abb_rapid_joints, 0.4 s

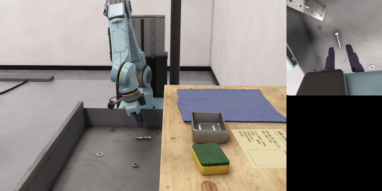R joints 20 27 24 112 -3 51 -110, 516 46 75, -1 31 -95, 100 2 -1, 28. Torso joints 355. Camera 1644 143 563, -94 -7 -33, -7 100 -1
MoveAbsJ [19.5,27.2,23.5,111.5,-2.8,51.1,-110.4], vmax, fine, tool0;
g_MoveTo 28.0;
Set_torso [355.0];

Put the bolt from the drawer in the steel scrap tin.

MoveAbsJ [19.4,28.0,23.4,112.0,-2.5,49.6,-110.0], vmax, fine, tool0;
